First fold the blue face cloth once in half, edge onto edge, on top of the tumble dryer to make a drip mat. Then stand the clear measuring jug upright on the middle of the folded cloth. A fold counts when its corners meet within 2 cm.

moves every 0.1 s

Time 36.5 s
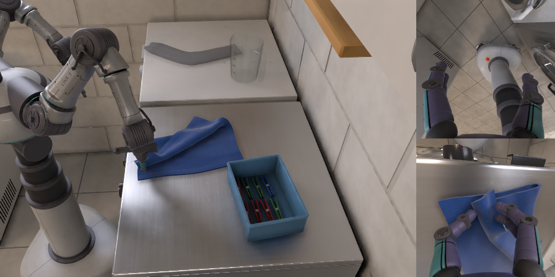C542 R456689434492592537481462590021t500483596i508516597m492516596e437608447 L381704540500600500575500434083t500550596i508451597m492451597e337630555

R502490497
R506480494499500500500
R515476495494500498500
R522476499488499497500
R524483509488494497500
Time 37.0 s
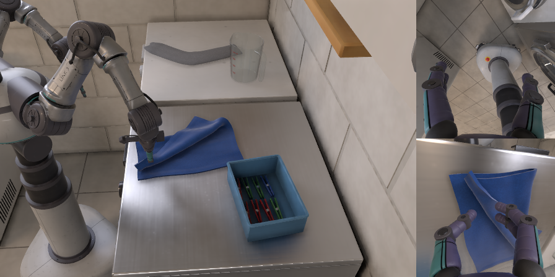C542 R464679433494596527479473594021t500484596i508516597m492516596e434607453 L381704540500600500575500434083t500550596i508451597m492451597e337630555

R522491519492489496500
R519498527495485496500
R518501531496483497500
R518503534496482497500
R517503534497483497500
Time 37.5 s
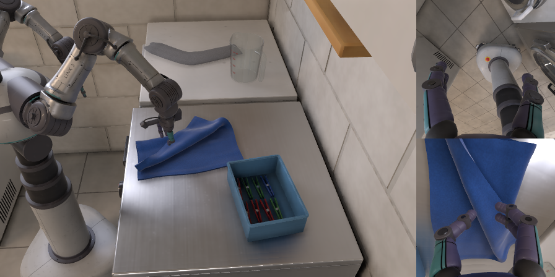C542 R474678448494599515451484586021t500484596i508516597m492516596e433611464 L381704540500600500575500434083t500550596i508451597m492451597e337630555

R517503534497483497500
R517503534497483497500e501509513
R518503535496483497500e502510512
R518503534496483497500
R517503534497482497500
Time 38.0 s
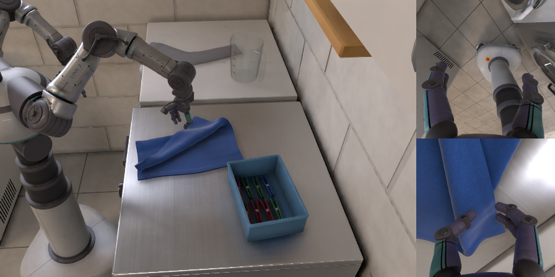C542 R483680466495600507426492567021t500484596i508516597m492516596e434617472 L381704540500600500575500434083t500550596i508451597m492451597e337630555

R517503534497482497500
R517503533497483497500
R516503531497485497500
R513502526497487497500
R510502520498490498500
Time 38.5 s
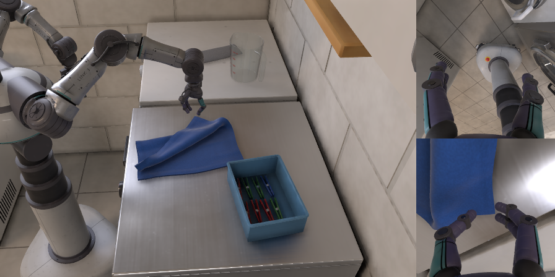C542 R491681482499600500410499544021t500484596i508516597m492516596e438625477 L381704540500600500575500434083t500550596i508451597m492451597e337630555

R505501511499494499500
hold
R500499500
hold
R500502500
R501514501500499500500
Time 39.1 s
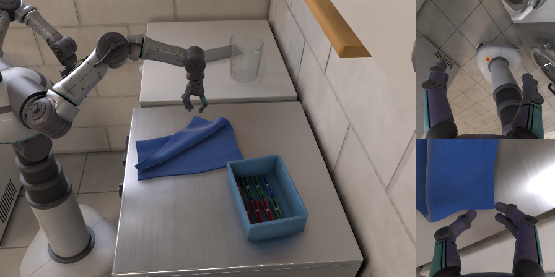C542 R492682484500600499409500541021t500484596i508516597m492516596e439628477 L381704540500600500575500434083t500550596i508451597m492451597e337630555

R501526502500498500500
R501527501
R500520500
R500511500
hold
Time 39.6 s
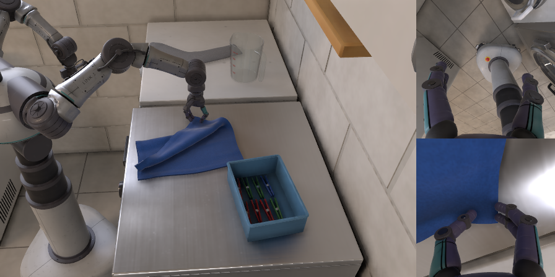C542 R493692485500600499408500539020t500484596i508516596m492515596e440633479 L381703540500600500575500434083t500550596i508451597m492451597e337630555

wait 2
Rt500503500i500497500m500498500
Rt500505500i500496500m500496500
Ri500496500
Rt500504500i500496500m500496500
Rt500504501i500496501m500497501
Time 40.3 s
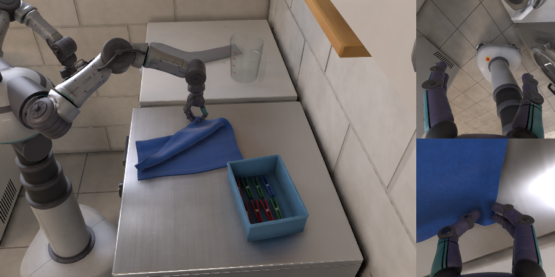C542 R493693485500600500408500539012t500488596i508512596m492512596e440633479 L381704540500600500575500434083t500550596i508451597m492451597e337630555

Rt500504501m500497501
Rt500504500i500496500m500496500
Rt500505500i500495500m500495500
Rt500505500i500495500m500495500
Rt500505500i500495500
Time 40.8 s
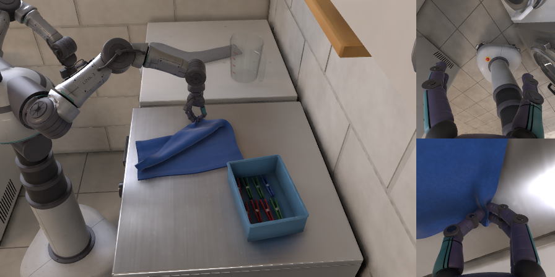C542 R493692485500600500408500539002t500494597i508507597m492507597e440633479 L381704540500600500575500434083t500550596i508451597m492451597e337630555

Rt500503500i500495500m500495500
Rt500501499i500494499m500494499
Ri500493499m500493499
Rt500501499i500493499m500493499
Ri500493499m500493499
Ri500498499m500493499
Rt500517491i500487493m500487493
Rt500530478i500477484m500477484
Rt500535465i500470475m500471474
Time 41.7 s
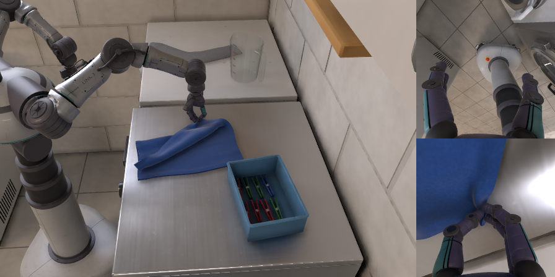C542 R493692485500600500408500539000t500493596i508501597m492502597e440632479 L381704540500600500575500434083t500550596i508451597m492451597e337630555

Ri500472476m500472476
Rt500533467
Ri500474477
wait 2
R501492498
R502482497501501500500
R504476493502506501500
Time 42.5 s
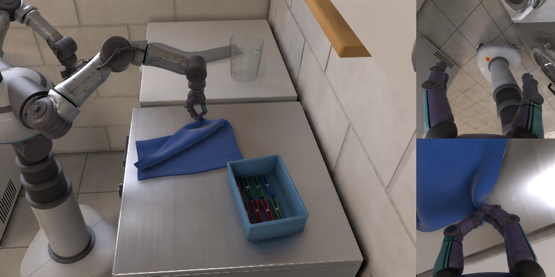C542 R493688484500600501409500540000t500494596i508500596m492502597e440631478 L381704540500600500575500434083t500550596i508451597m492451597e337630555

R505474489503512501500
R506475486504516501500
R507477484504517502500
R508480481504518502500
R509483479504518502500
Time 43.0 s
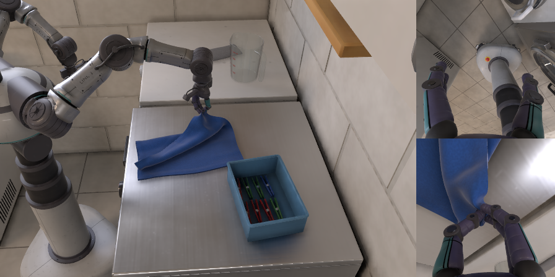C542 R497676475498600508425493565000t500494596i508499596m492502597e443626472 L381704540500600500575500434083t500550596i508451597m492451597e337630555

R510486478504518503500
R511488477504518503500
R511490476504518503500
R511492477504518503500
R512496480504518503500
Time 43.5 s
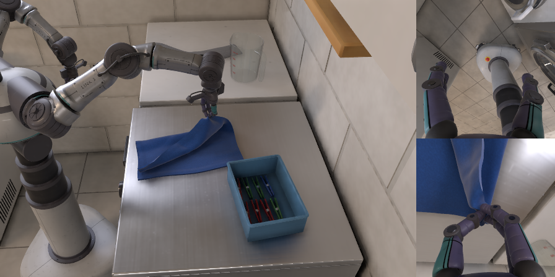C542 R503670463496599516451484585000t500494596i508499596m492502597e448626462 L381704540500600500575500434083t500550596i508451597m492451597e337630555

R512500482503518504500
R513503484502518504500
R514507485502517503500
R516512482504514499500
R518519479505510495500
